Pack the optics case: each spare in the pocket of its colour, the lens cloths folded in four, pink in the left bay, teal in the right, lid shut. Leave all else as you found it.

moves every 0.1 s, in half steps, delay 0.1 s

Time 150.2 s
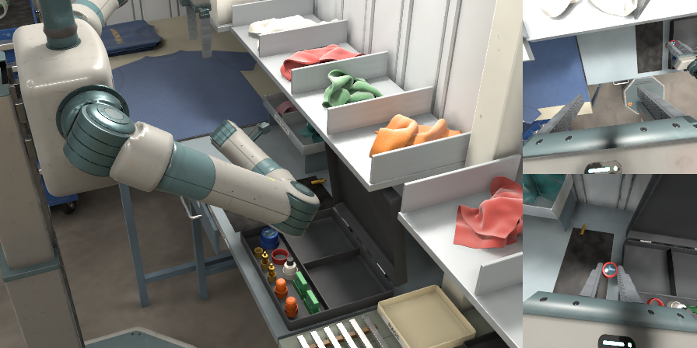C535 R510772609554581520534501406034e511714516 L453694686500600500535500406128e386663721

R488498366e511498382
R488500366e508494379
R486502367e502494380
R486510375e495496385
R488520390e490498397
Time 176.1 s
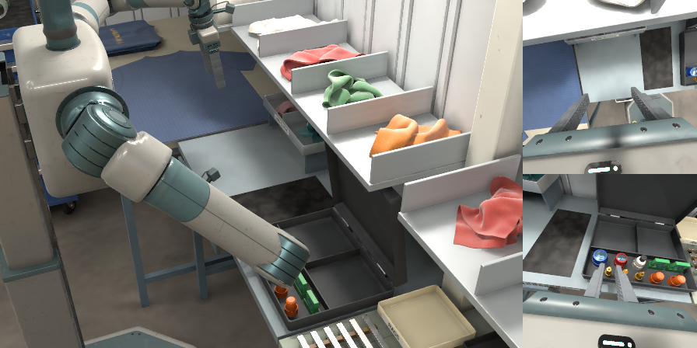C535 R488774574566571525535500406025e504726498 L465725688516599506535500406100e379671721

L574592516509500475500
L582582517509500475500
L588572518509500475500
L588564518509500475500
L578552516508500477500
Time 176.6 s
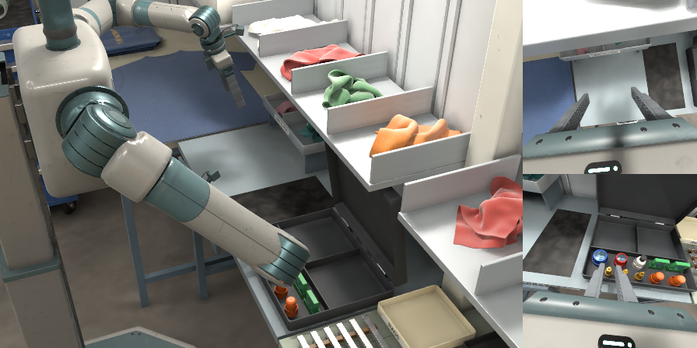C535 R488774574566571525535500406025e504726498 L480741692530595511535500406100e382679719

L563542513508500481500
L541524508
L522512504503500492500
hold
hold
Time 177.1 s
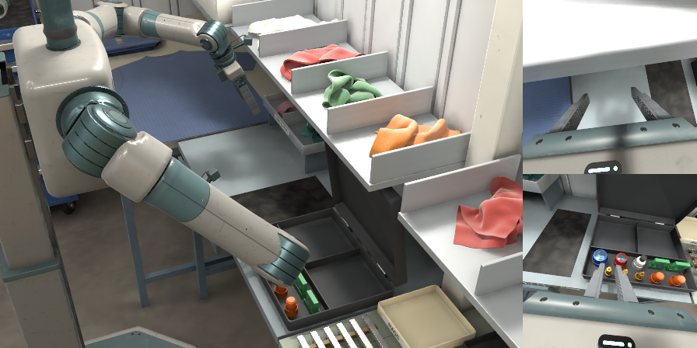C535 R488774574566571525535500406025e504726498 L489747694538592514535500406100e385684718

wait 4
L499494496
hold
hold
L499496496
hold
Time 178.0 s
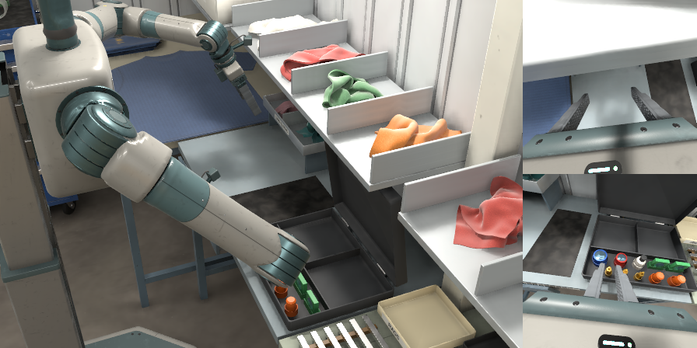C535 R488774574566571525535500406025e504726498 L489747693538591514535500406100e385684718

hold
L504498511501500496476
L511500526503500492500
L521502551504500487500
L531502567507500483500
L536504580508500481500
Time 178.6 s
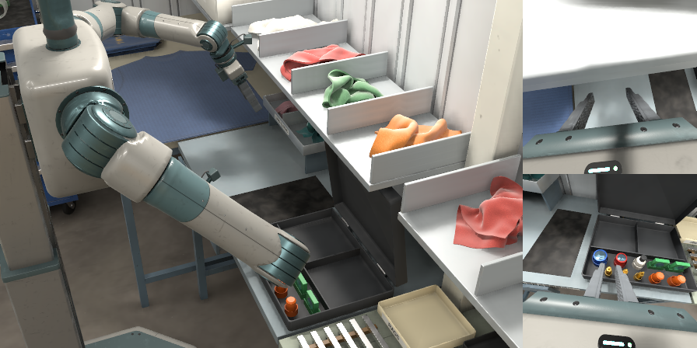C535 R488774574566571525535500406025e504726498 L491747699543589515535499406076e382683718

L539504584508500479500
L539504586508500479500
L539504584510500477500
L533502575508500481500
L526502560507500485500
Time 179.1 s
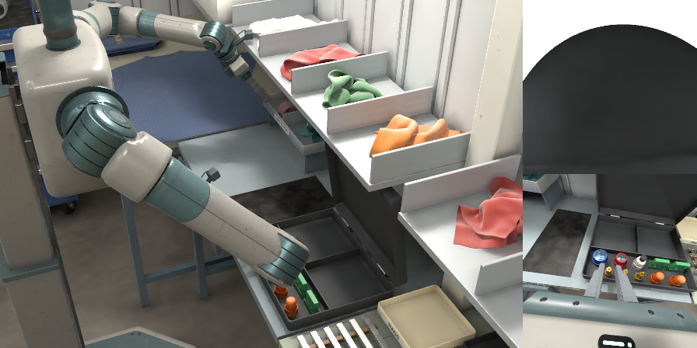C535 R488774574566571525535500406025e504726498 L499749716554582519534499406076e379683718

L516498537
L507498518503500494500
hold
hold
hold
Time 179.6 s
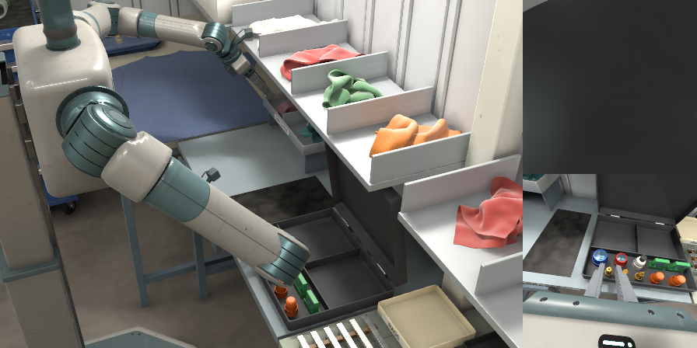C535 R488774574566571525535500406025e504726498 L501749721558579521534500406076e379684718

L508506503503500496490
L517516509503500492500
L529530520504500489500
L540540528505500485500
L543546530507500485500
L542548526506500487500
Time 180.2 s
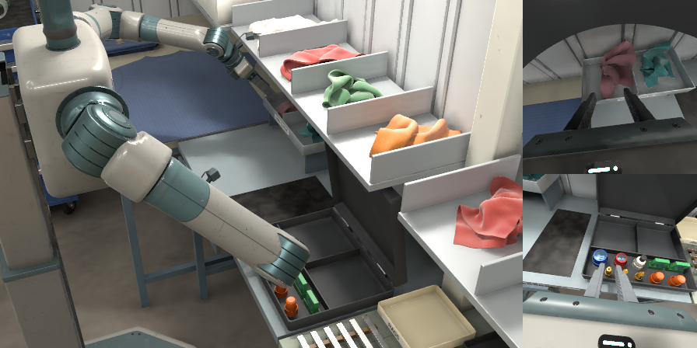C535 R488774574566571525535500406025e504726498 L506753724562575522534499406066e381688717

L535544521504500489500
L530542514
L523538510
L519536506
L517536505
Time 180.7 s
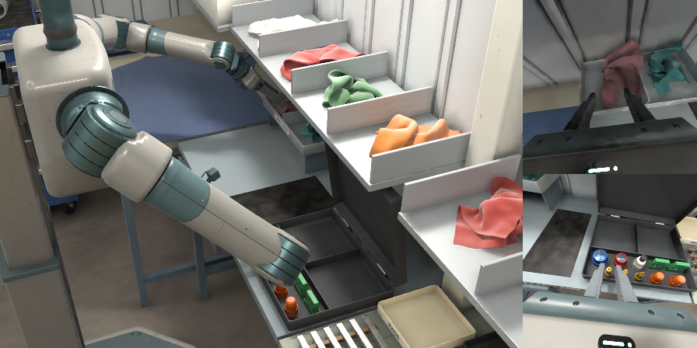C535 R488774574566571525535500406025e504726498 L513762728567571524534499406066e385695715

L515534505
L514530503
L509522504
L506514501
hold
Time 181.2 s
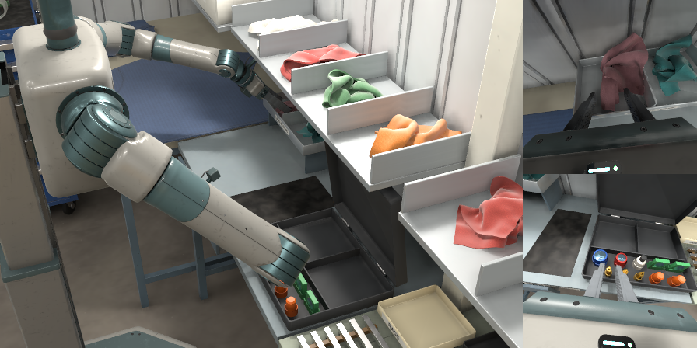C535 R488774574566571525535500406025e504726498 L516769729567571524534499406066e388699713

hold
hold
hold
L498496498502500500492
hold
hold
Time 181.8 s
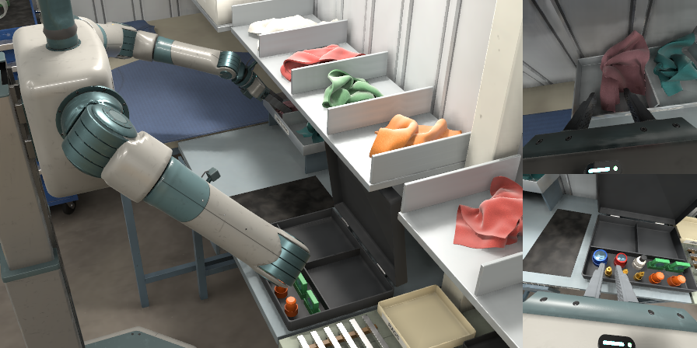C535 R488774574566571525535500406025e504726498 L516769729567571524534500406058e389699713

L499496496500500500492
hold
L498498498500498500492
hold
L498498498500500500492
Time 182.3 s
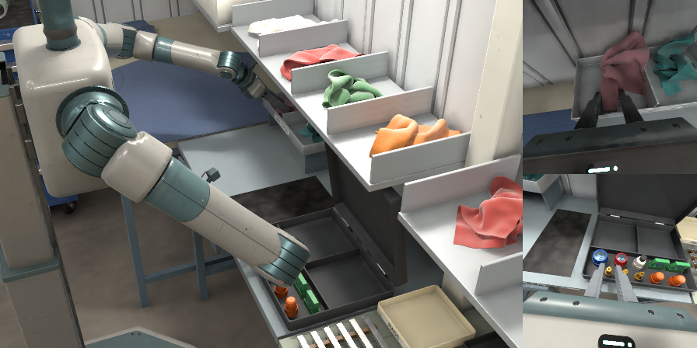C535 R488774574566571525535500406025e504726498 L516769729566571524535500406042e389699713

hold
L498496498500500500492
hold
L498496498500500500492
hold
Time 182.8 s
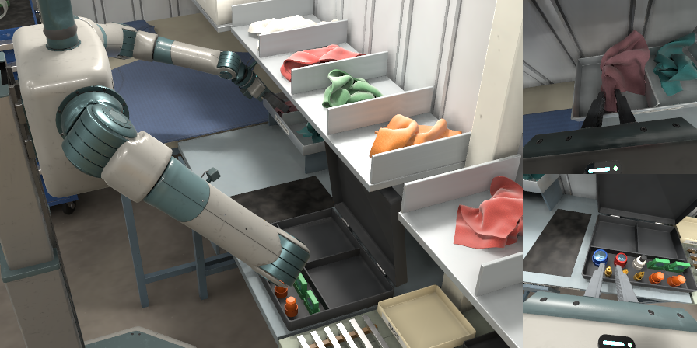C535 R488774574566571525535500406025e504726498 L516769729566571524535500406018e389699713

L500496498500500498492
hold
L498498498500500500496
hold
L498498498500500500497
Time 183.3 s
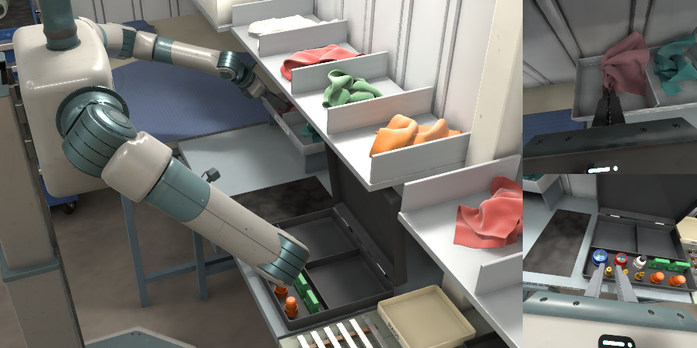C535 R488774574566571525535500406025e504726498 L516769729567571524535499406003e389699713

hold
hold
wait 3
L493490495
L485480491
L476466489
